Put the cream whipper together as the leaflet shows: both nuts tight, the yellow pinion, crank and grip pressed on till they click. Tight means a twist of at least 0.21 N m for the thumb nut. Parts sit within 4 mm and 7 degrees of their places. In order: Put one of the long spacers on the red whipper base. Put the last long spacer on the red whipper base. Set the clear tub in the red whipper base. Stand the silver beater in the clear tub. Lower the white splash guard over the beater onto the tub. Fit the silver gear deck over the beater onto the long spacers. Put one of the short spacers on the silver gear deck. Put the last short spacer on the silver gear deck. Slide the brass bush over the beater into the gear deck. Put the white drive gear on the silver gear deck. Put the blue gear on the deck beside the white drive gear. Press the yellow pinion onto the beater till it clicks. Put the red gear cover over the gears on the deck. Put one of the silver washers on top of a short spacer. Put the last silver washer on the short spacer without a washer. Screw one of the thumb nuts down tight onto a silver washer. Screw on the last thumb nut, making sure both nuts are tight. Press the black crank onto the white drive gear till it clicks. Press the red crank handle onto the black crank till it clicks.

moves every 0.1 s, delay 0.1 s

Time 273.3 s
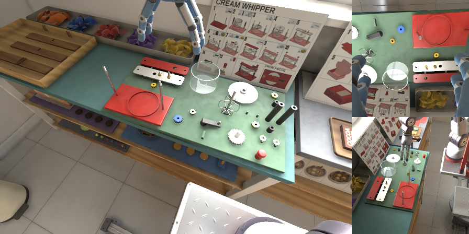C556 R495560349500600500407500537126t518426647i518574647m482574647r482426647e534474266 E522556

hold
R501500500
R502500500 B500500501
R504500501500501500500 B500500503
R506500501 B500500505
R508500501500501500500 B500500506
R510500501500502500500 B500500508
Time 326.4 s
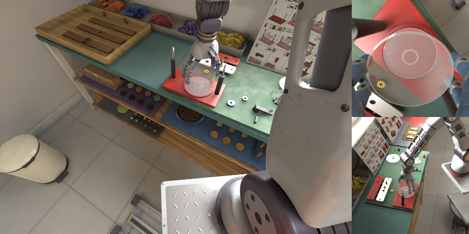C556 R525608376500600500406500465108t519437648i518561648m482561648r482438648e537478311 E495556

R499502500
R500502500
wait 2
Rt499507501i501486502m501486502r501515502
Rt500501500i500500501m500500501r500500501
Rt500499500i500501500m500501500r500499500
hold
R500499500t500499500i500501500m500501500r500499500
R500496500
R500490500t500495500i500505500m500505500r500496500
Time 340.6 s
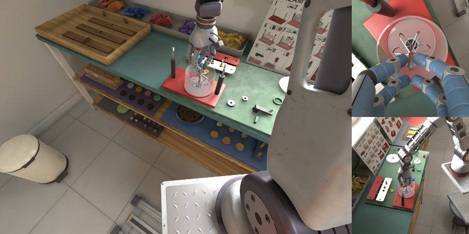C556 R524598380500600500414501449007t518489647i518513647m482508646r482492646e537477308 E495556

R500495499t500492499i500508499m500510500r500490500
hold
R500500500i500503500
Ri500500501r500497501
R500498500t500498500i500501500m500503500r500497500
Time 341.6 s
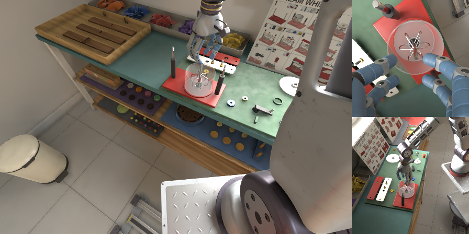C556 R527588380500600500414501449038t518473647i518527647m482527647r482473647e539474303 E495556

R546485500
R551495500
R551503500
R552508501
R551511501
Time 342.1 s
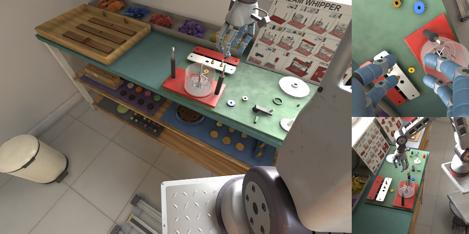C556 R553583381500600500414500449040t518472647i518528647m482528647r482472647e548471299 E495556

R550514500
R550515500
R550516501
R550516501
R549516500
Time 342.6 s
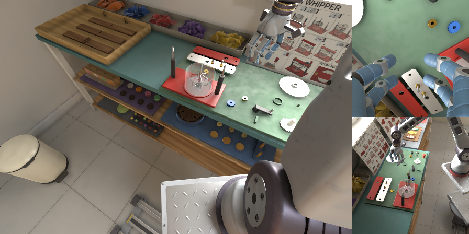C556 R580591381500600500414500449040t518472647i518528647m482528647r482472647e559475305 E495556

R549516500
R549516500
R549516500
R549515501
R548516501
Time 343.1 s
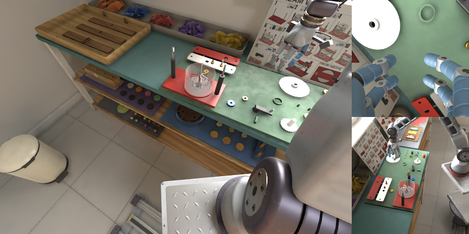C556 R608600381500600500414500449040t518472647i518528647m482528647r482472647e573481311 E495556

R546518500
R542521500500500500500
R530524500
R517524500
R507519500
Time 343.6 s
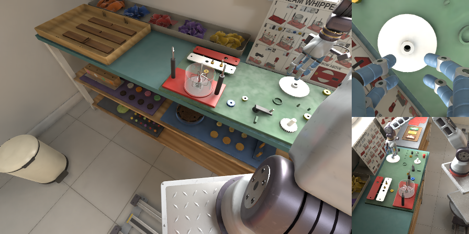C556 R628611381499600500414499449040t518472647i518528647m482528647r482472647e587491317 E495556

R502513500
R499506500
R499502500
hold
hold
R500504500
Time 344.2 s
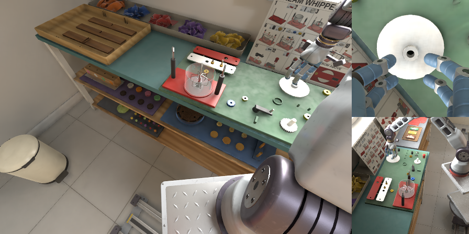C556 R629616381500600500414500449040t518472647i518528647m482528647r482472647e589494320 E495556

R500509499
R500513499
R500514500
R500511500
R500506500
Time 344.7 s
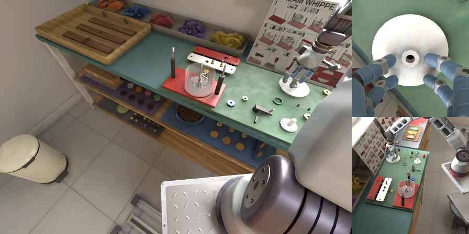C556 R629621381500600500414500449040t518472647i518528647m482528647r482472647e590496321 E495556

R500503500
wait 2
R500501500t500503500i500496500m500496500r500503500
R500502500t500505500i500495500m500495500r500505500
Rt500505500i500495500m500495500
Rt500505500i500495500m500495500r500505500
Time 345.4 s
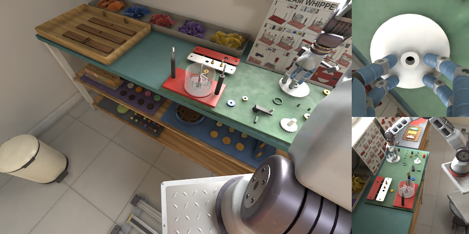C556 R629622381500600500414500449036t518475647i518527647m482526647r482475647e591497322 E495556

Rt500505500i500495500m500495500r500505500
Rt500505500i500495500m500495500r500505500
Rt500505500i500495500m500495500r500505500
Rt500499500i500495500m500495500r500505500
Ri500499500m500495500r500505500
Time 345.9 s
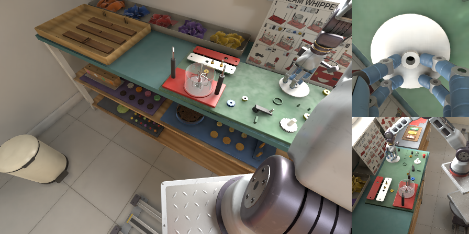C556 R629622381500600500414500449024t518481647i518521647m482519647r482482647e591497322 E495556

Rm500495500r500505500
Rm500495500r500505500
Rm500495500r500505500
Rm500495500r500505500
Rm500495500r500505500
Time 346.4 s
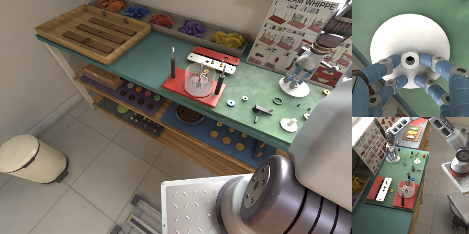C556 R629622381500600500414500449025t518479647i518520647m482512647r482489647e591497322 E495556

Rm500495500r500505500
Rm500495500r500505500
Rt500505498i500493498m500494497r500506497
Rt500511496i500485495m500487493r500512493
Rt500515495i500479492m500481490r500518490
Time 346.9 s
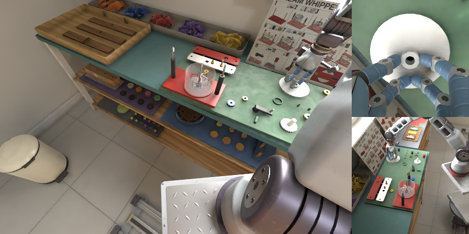C556 R629623381500600500414500449023t518480646i518519646m482507646r482494646e591497322 E495556

Rt500513495
Rr500517491
R500500500m500483491
R500497500
R500493500
R500491500
R500492501
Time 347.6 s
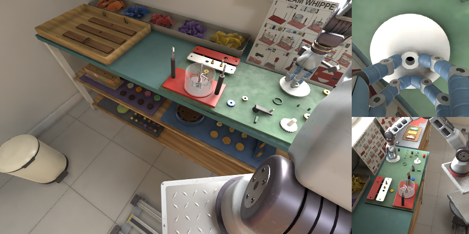C556 R629621381500600500414500449021t518482646i518518646m482506646r482495646e590497321 E495556

R500495501
hold
hold
R498492500
R495483500
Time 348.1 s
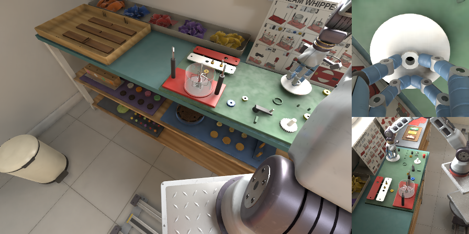C556 R629619381500600500414500449021t518482646i518518646m482506646r482495646e590496321 E495556

R483473499500498500500
R470468499500496500500
R460468499500494500500
R455473499499493500500
R452476498499493500500
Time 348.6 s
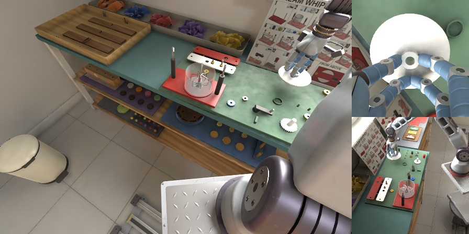C556 R617605381500600500417500445021t518482646i518518646m482506646r482495646e580486315 E495556

R451478498500493500500
R451479499500493501500
R450479499500493501500
R449480499500493501500
R450480499500493500500
